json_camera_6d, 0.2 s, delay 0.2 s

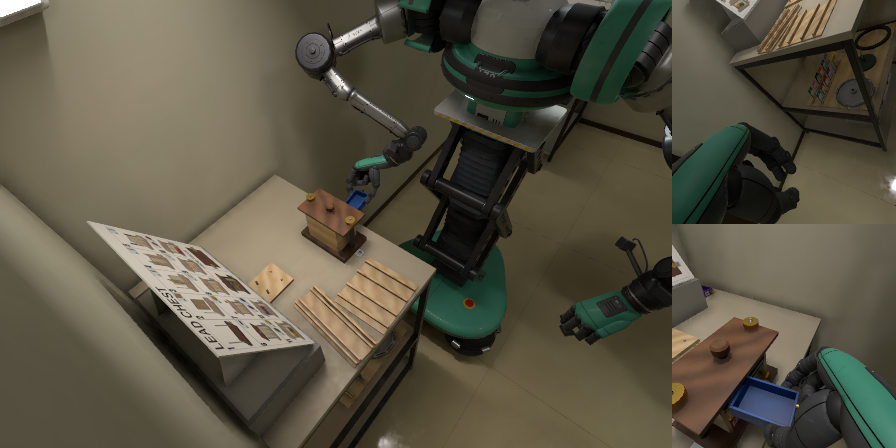R 66 -80 1046, -21 89 40, -83 -38 41, 24, tips 14 20 124, 15 73 125, 6 45 63, -10 43 56, -22 41 51. L 533 228 819, 9 63 77, 98 -20 5, 13, tips 15 -33 124, 24 -61 125, 7 -61 125, -10 -40 66, -21 -39 60. Base. Camera 1672, -9 -62 -78
{"right": {"position": [0.066, -0.080, 1.046], "rotation": [-0.516, 0.243, -0.822, -0.830, -0.380, 0.409], "gripper": 0.024, "thumb": [0.014, 0.020, 0.124], "index": [0.015, 0.073, 0.125], "middle": [0.006, 0.045, 0.063], "ring": [-0.010, 0.043, 0.056], "little": [-0.022, 0.041, 0.051]}, "left": {"position": [0.533, 0.228, 0.819], "rotation": [-0.181, -0.754, 0.631, 0.979, -0.197, 0.045], "gripper": 0.013, "thumb": [0.015, -0.033, 0.124], "index": [0.024, -0.061, 0.125], "middle": [0.007, -0.061, 0.125], "ring": [-0.010, -0.040, 0.066], "little": [-0.021, -0.039, 0.060]}, "base": [0.000, 0.000, 0.000]}

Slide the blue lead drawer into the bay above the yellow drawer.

{"right": {"position": [0.062, -0.076, 1.042], "rotation": [-0.516, 0.235, -0.824, -0.829, -0.378, 0.411], "gripper": 0.009, "thumb": [0.016, 0.043, 0.119], "index": [0.018, 0.050, 0.119], "middle": [0.006, 0.045, 0.063], "ring": [-0.010, 0.042, 0.056], "little": [-0.021, 0.041, 0.052]}, "left": {"position": [0.533, 0.228, 0.819], "rotation": [-0.181, -0.754, 0.631, 0.979, -0.197, 0.045], "gripper": 0.013, "thumb": [0.015, -0.033, 0.124], "index": [0.024, -0.061, 0.125], "middle": [0.007, -0.061, 0.125], "ring": [-0.010, -0.040, 0.066], "little": [-0.021, -0.039, 0.060]}, "base": [0.000, 0.000, 0.000]}
